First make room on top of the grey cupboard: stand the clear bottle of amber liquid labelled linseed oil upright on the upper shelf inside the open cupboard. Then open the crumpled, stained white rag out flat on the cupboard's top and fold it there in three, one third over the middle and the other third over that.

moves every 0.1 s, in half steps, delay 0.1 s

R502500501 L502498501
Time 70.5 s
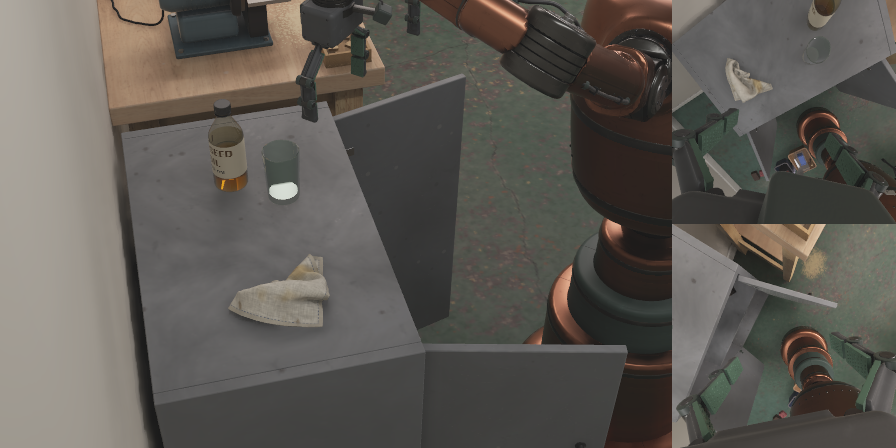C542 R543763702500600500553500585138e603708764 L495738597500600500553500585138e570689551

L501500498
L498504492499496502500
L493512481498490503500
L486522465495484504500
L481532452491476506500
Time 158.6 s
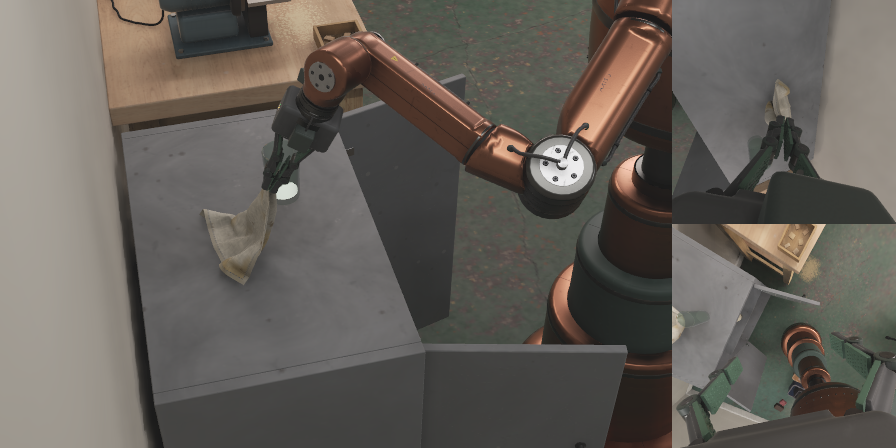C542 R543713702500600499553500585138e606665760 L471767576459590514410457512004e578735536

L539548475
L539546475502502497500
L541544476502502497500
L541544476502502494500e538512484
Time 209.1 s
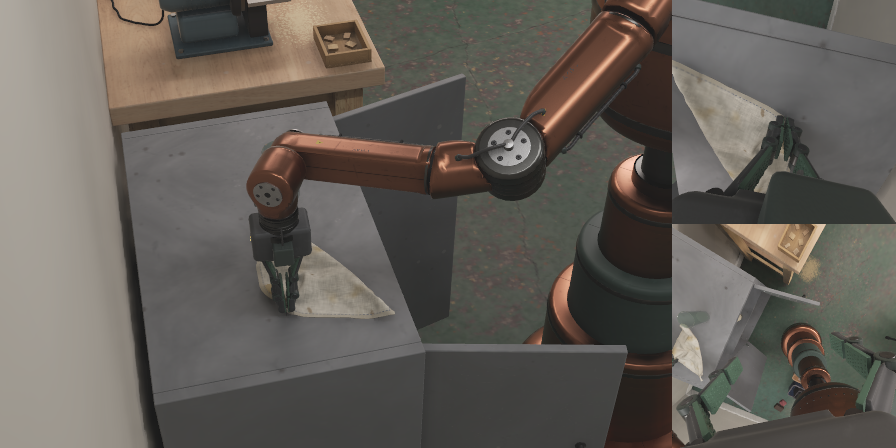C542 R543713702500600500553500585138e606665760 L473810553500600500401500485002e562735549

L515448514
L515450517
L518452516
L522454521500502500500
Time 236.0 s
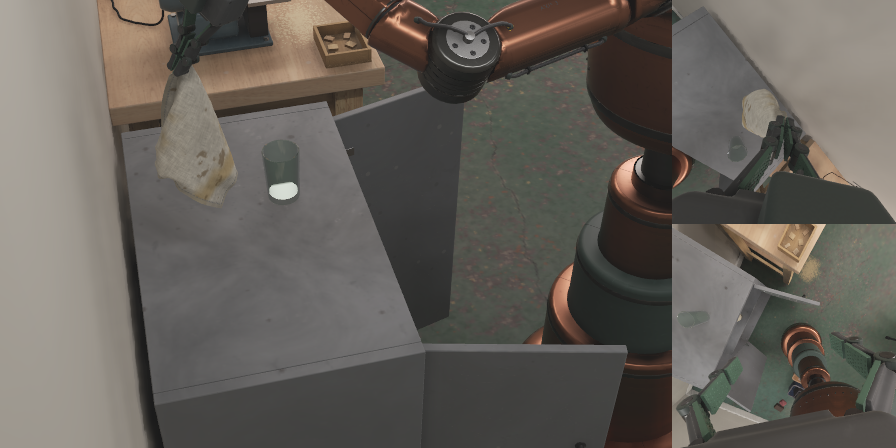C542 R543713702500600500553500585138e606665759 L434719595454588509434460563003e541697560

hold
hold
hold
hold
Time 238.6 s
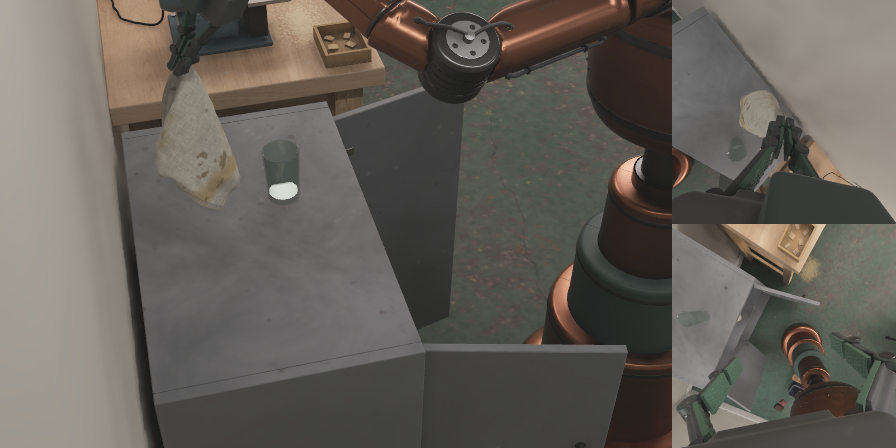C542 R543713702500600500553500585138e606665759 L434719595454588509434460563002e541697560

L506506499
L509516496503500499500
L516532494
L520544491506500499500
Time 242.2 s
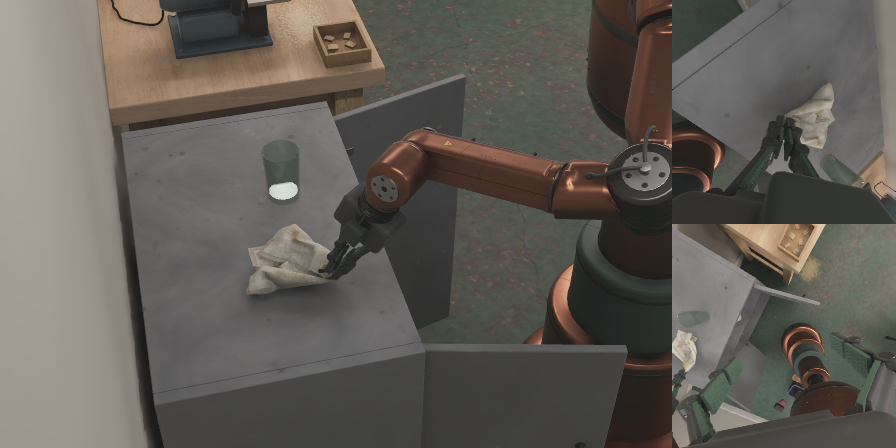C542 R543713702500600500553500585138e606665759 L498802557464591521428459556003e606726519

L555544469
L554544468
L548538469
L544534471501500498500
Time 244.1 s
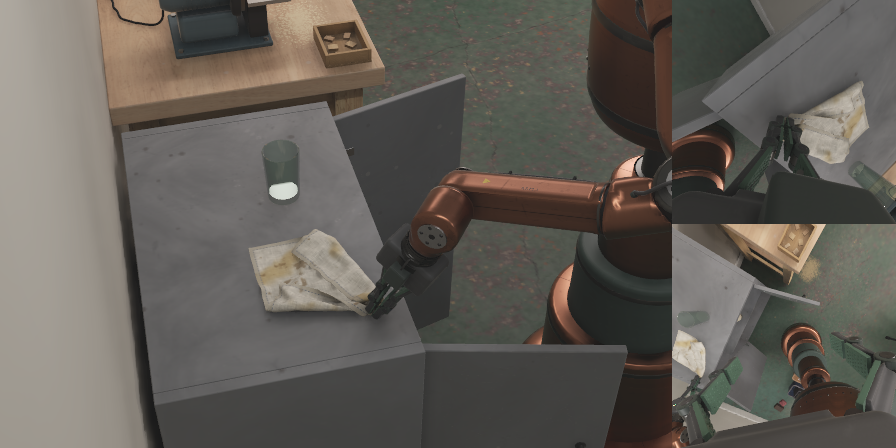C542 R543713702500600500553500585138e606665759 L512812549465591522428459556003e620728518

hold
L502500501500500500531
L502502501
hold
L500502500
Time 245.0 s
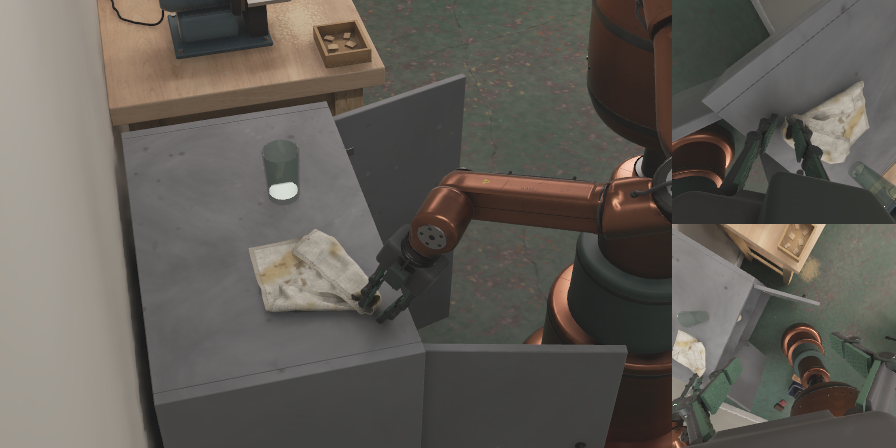C542 R543713702500600500553500585138e606665759 L512813549465591522428459556033e620728518

hold
L503492499499500502494
L504482498
L505466496
L507452497
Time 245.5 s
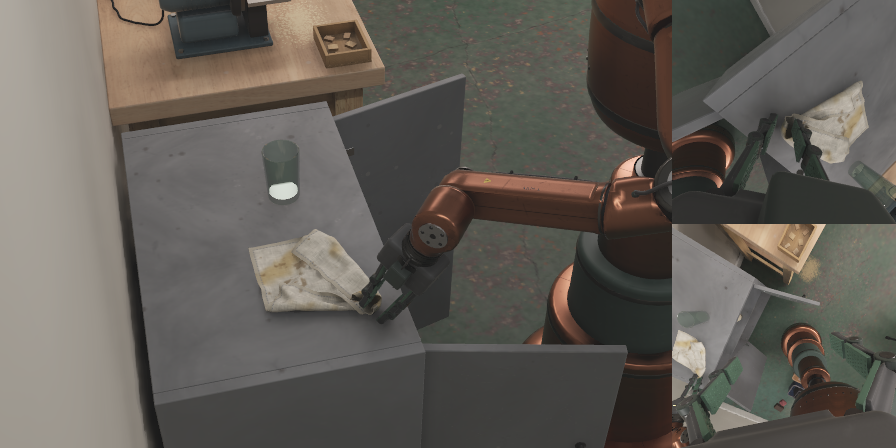C542 R543713702500600500553500585138e606665759 L512811548465591521428459556028e621727517

L506440499498502499500
L503434499497506498500
L496434502492514495500
L487436506488522493500
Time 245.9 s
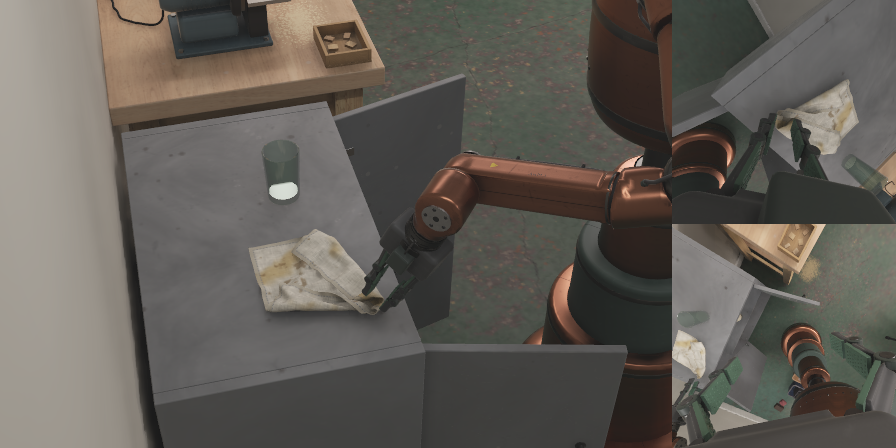C542 R543713702500600500553500585138e606665759 L513801548465592521429460558028e621720515

L475440513485526490500
L466444516483528489500
L458448518483528489500e412438504
L452454519483528489500
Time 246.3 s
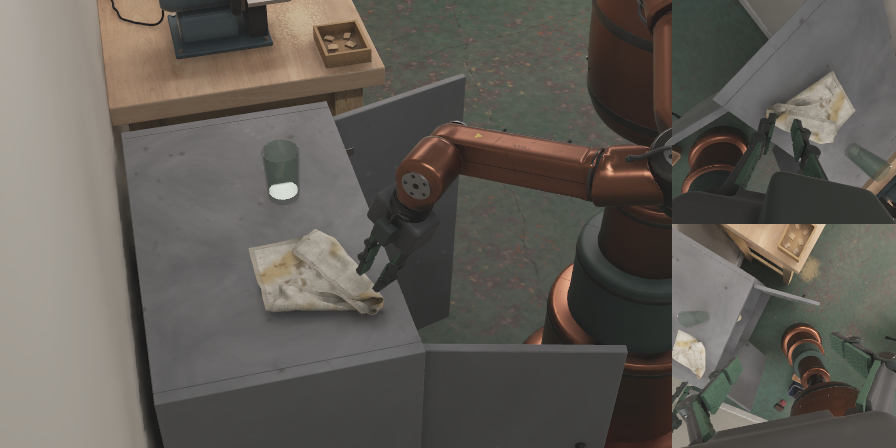C542 R543713702500600500553500585138e606665759 L508790550474595517437470571028e609710514

L449460520485526490500
L450464523485528490500
L451470521485528490500
L451476521485528490500
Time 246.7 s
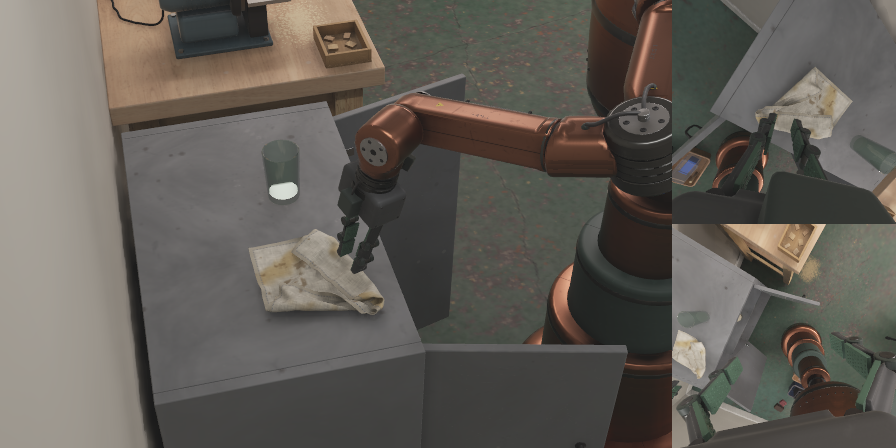C542 R543713702500600500553500585138e606665759 L499784554482598511449481584028e593701518

L451482521486528491500
L453484522491530492500
L453484522491530492500
L451484521491530492500
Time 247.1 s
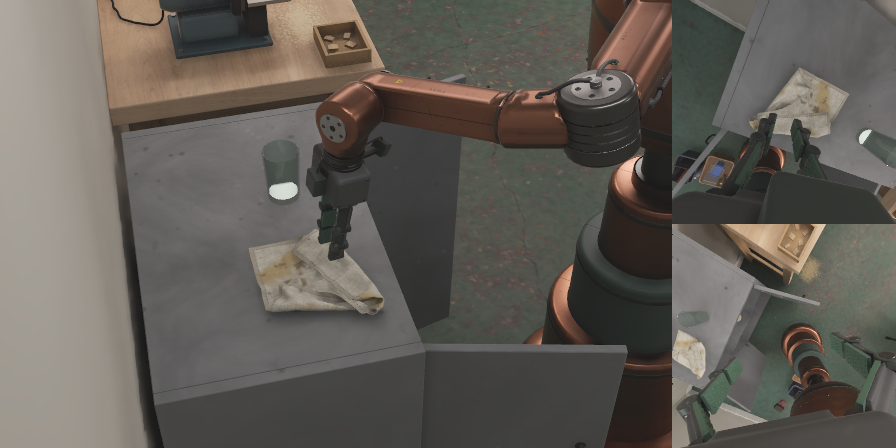C542 R543713702500600500553500585138e606665759 L491781557490599507464490593028e579695524

L448486522491530492500
L447490523493530493500
L452492524493528493500
L456494522493526493500
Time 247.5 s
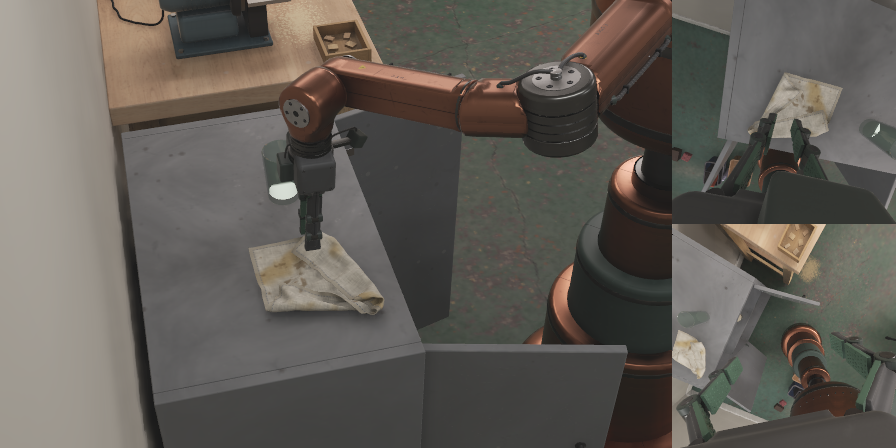C542 R543713702500600500553500585138e606665759 L481779561496600503481496598028e567700532

L466496516493520496500
L475498513495514497500
L487498509
L495496504498504499500
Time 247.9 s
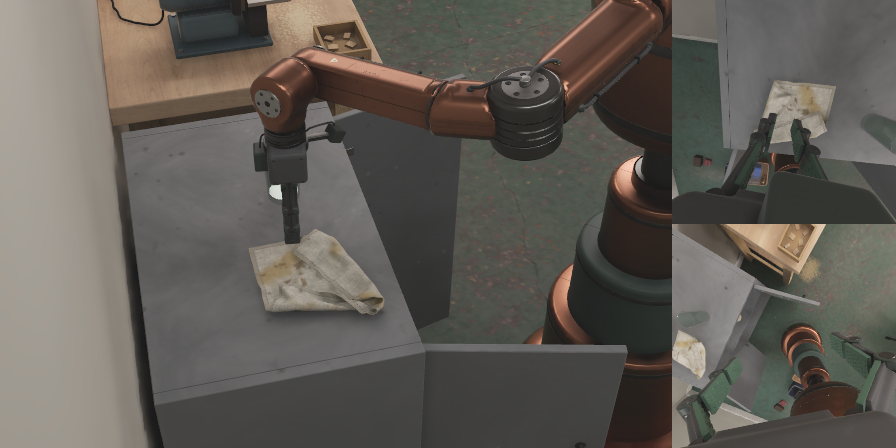C542 R543713702500600500553500585138e606665759 L475778564500600500493500600028e561705538

L500498500
hold
hold
L497504505501498503540
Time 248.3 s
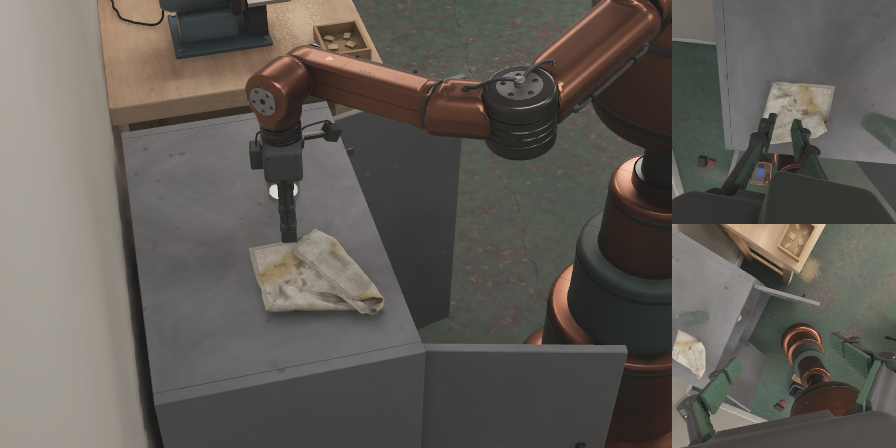C542 R543713702500600500553500585138e606665759 L475778564500600499494501600028e560705538

L491508511500496504540
L481516519500494504540
L473524523498492506540
L468532527499492509540
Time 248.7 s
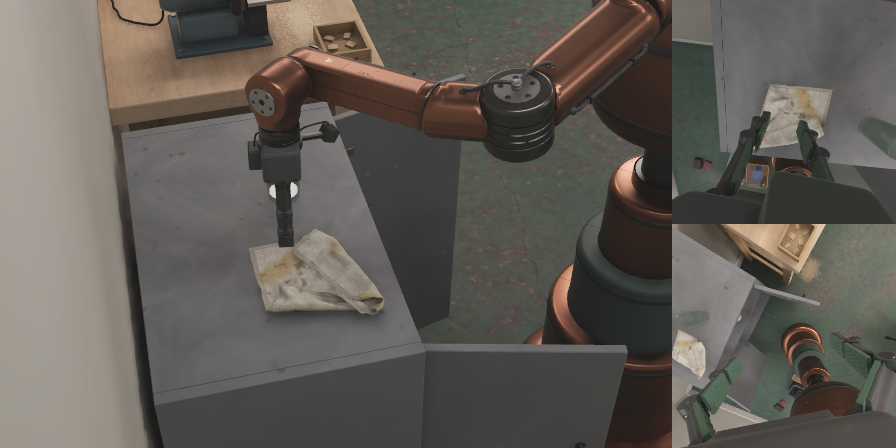C542 R543713702500600500553500585138e606665759 L472781566498600499491501600058e559708540

L466538531501490510532
L465542530500488512500
L466544528500486512500
L468548525497486512500
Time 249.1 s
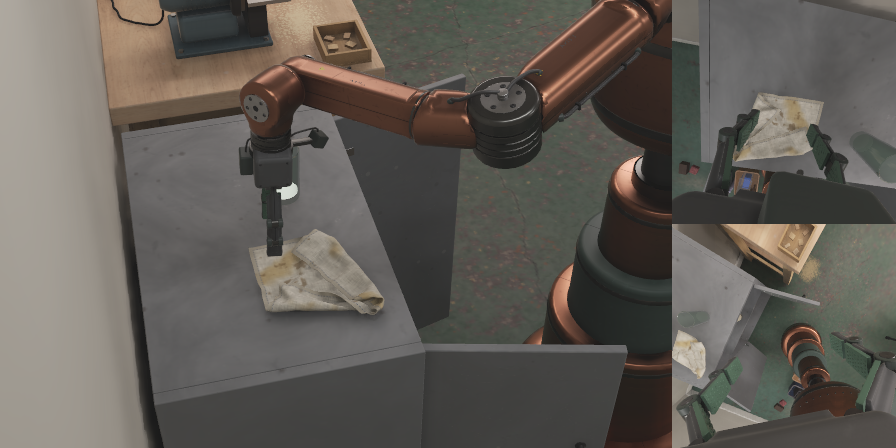C542 R543713702500600500553500585138e606665759 L466788571492600499484500599090e556715545

L472550522500488512500
L475554517498490511500
L481556514499492509500
L484558514
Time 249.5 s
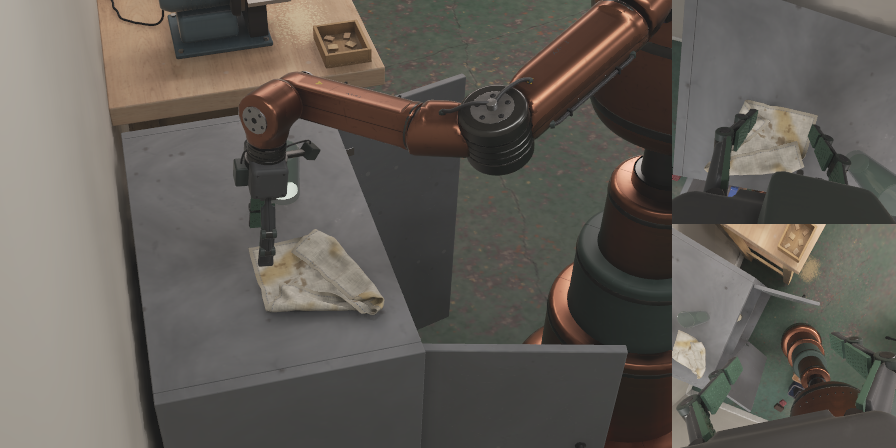C542 R543713702500600500553500585138e606665759 L461798575487599497477500597090e554722549

L490558512
L494556510
L496550507
L498538503
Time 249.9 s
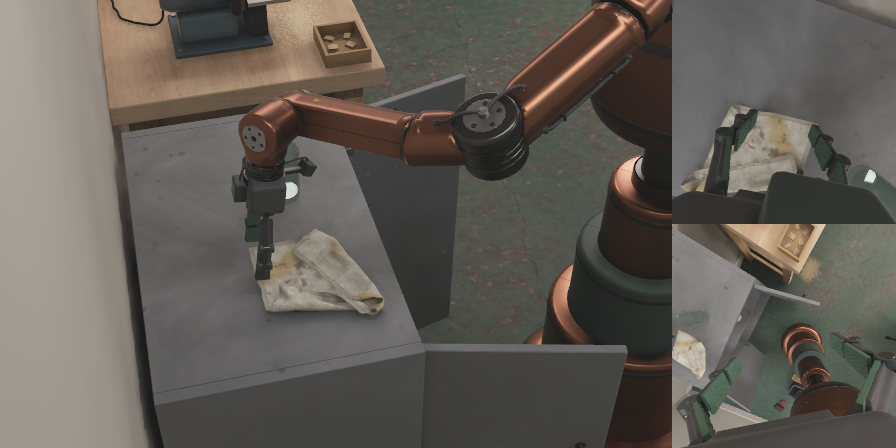C542 R543713702500600500553500585138e606665759 L459808576486599497476500597090e553727553

L499528502
L500514500
hold
hold
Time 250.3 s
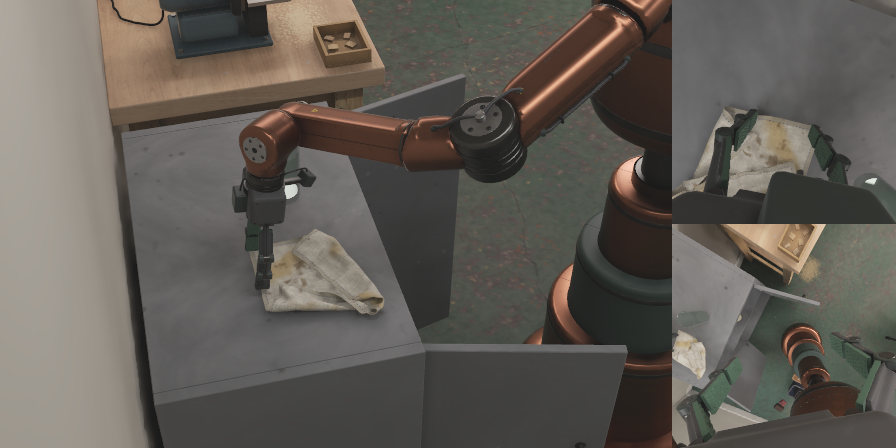C542 R543713702500600500553500585138e606665759 L459812576486599497476500597090e553729555

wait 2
L502502501
L502504501
L503508502
L504508500
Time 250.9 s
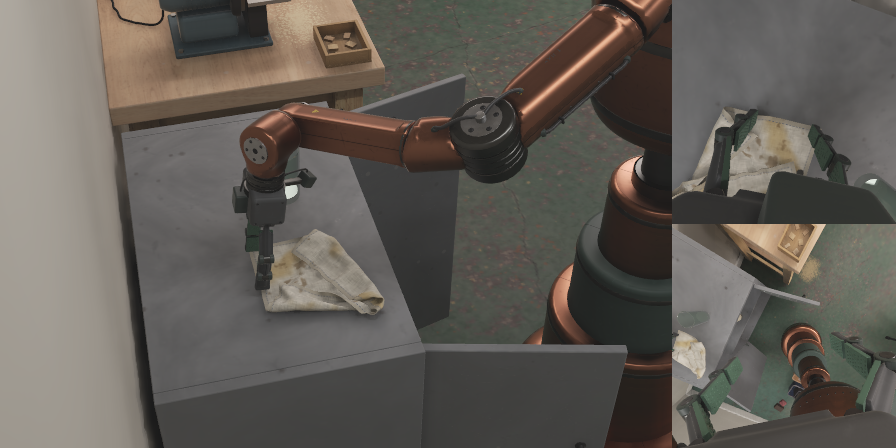C542 R543713702500600500553500585138e606665759 L459812576485599497476500597090e553730555

L503510499
L503510499
L503510499
L503508502
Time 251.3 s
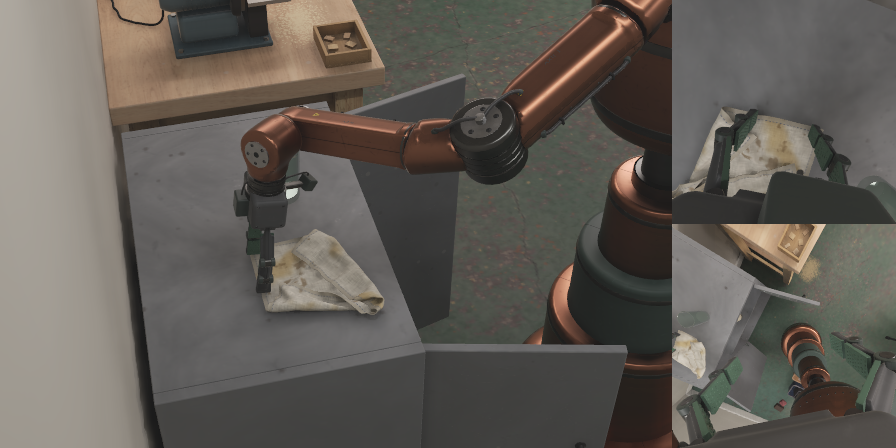C542 R543713702500600500553500585138e606665759 L459814576486599497476500597090e554731555

L503508499
L502498501
hold
hold
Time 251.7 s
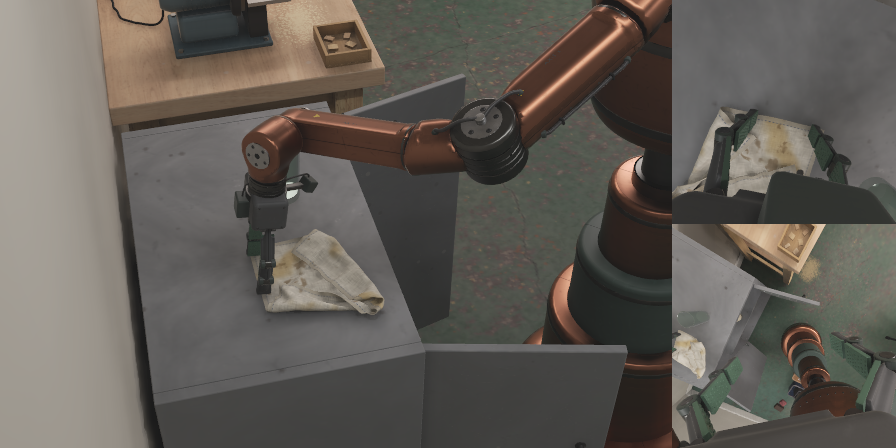C542 R543713702500600500553500585138e606665759 L459814576485599497476500597090e554731555

hold
hold
hold
hold
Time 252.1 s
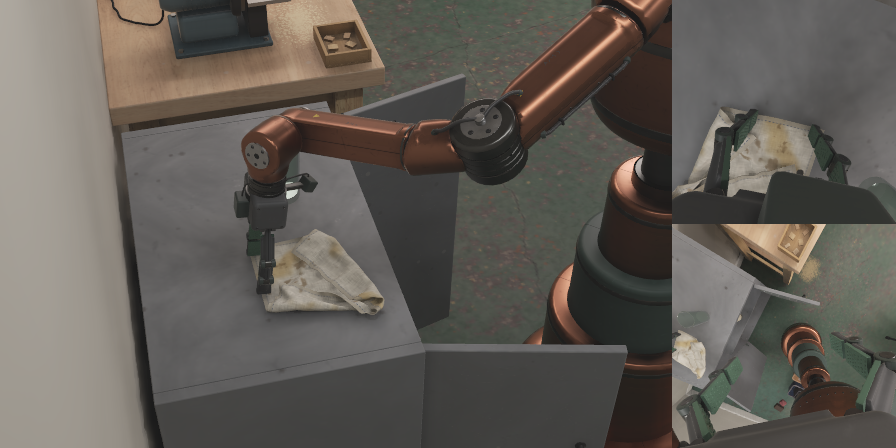C542 R543713702500600500553500585138e606665759 L459814576486599497476500597090e554731555

L500502500
hold
L500504500
hold
L500504500
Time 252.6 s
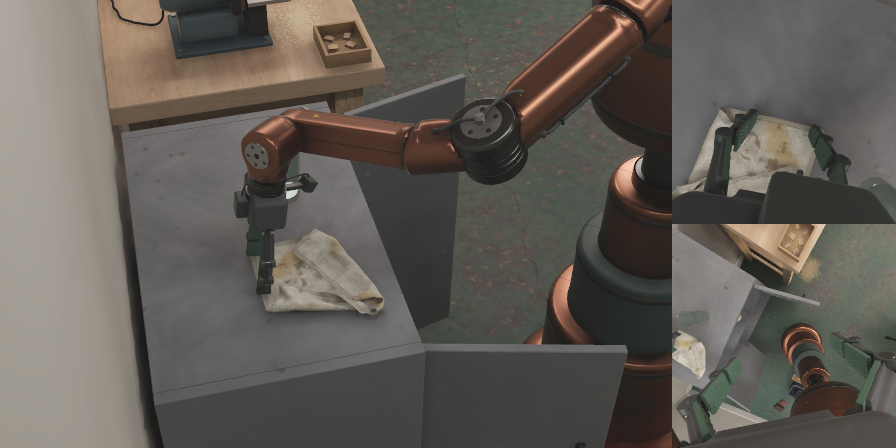C542 R543713702500600500553500585138e606665759 L459814576486599497476500597090e553731556

L498504499501500498500
L494504498
L489504498
L486504500
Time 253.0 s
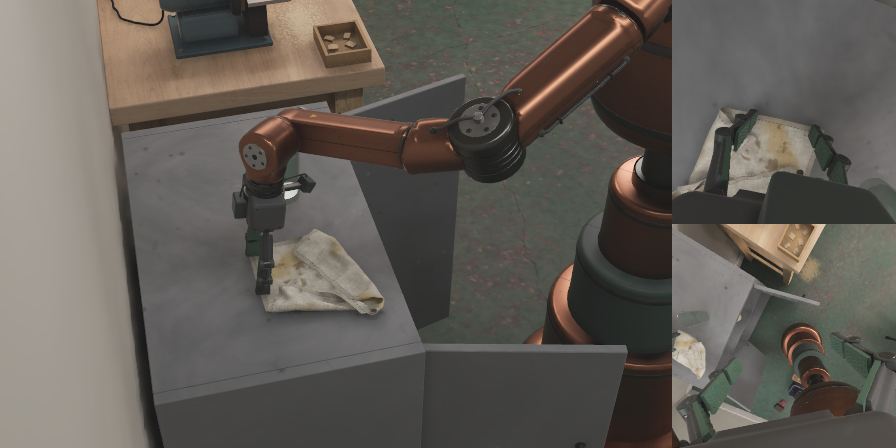C542 R543713702500600500553500585138e606665759 L458815576486599497476500597090e552731557

L484502499
L484502499
L482502498
L482502498
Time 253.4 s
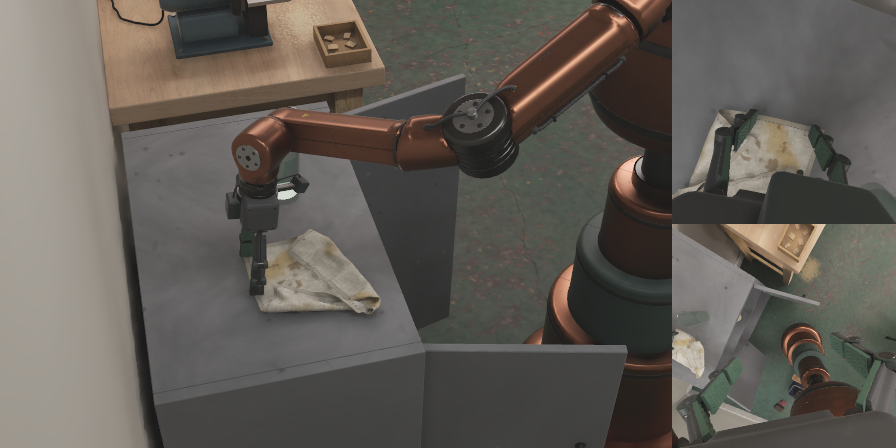C542 R543713702500600500553500585138e606665759 L455815576487599497476500597090e550731560

L482502498
L482502498
L482502498
L483502501
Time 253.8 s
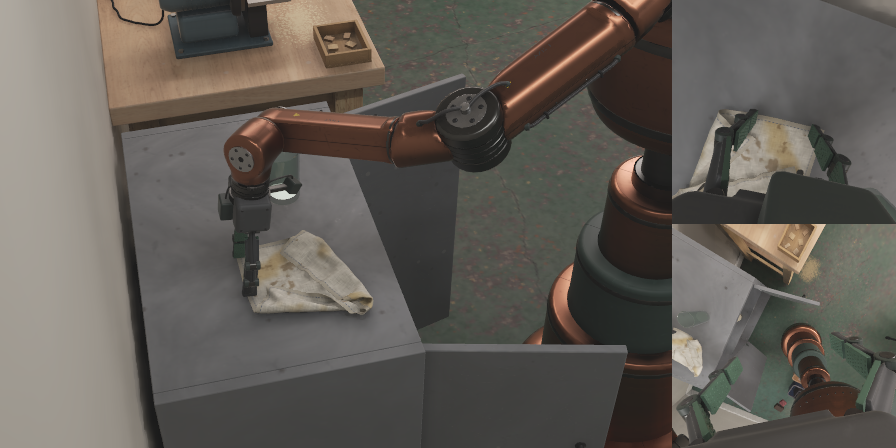C542 R543713702500600500553500585138e606665759 L452814575487599497476500597090e548731564

L484502499
L484500499
L485502498
L488502500
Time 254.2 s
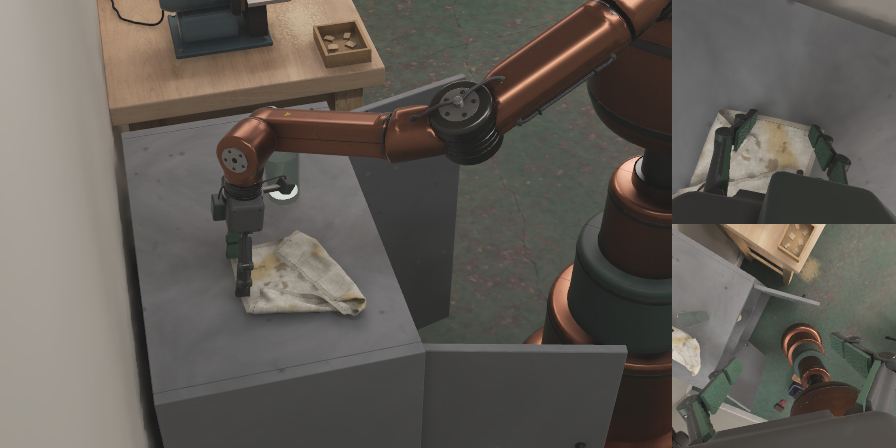C542 R543713702500600500553500585138e606665759 L449814575487599497476500597090e545730568

L493502500
hold
L497502501
hold
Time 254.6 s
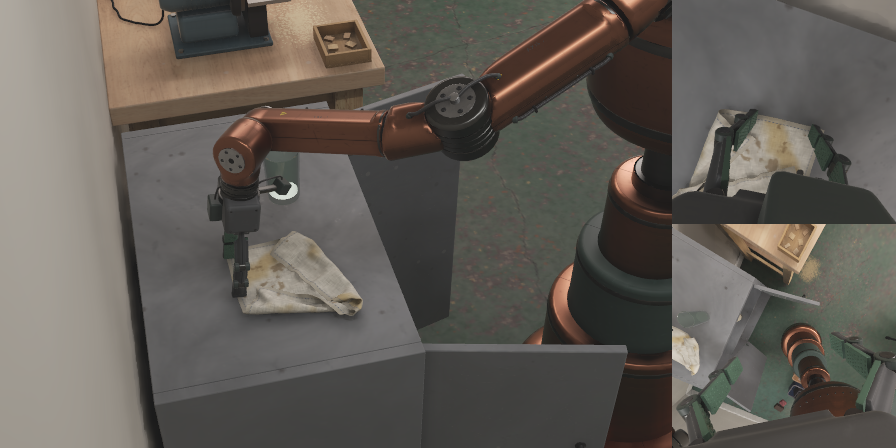C542 R543713702500600500553500585138e606665759 L448815575487599497476500597090e545730569

hold
hold
L500496500
L500490500
L500480500
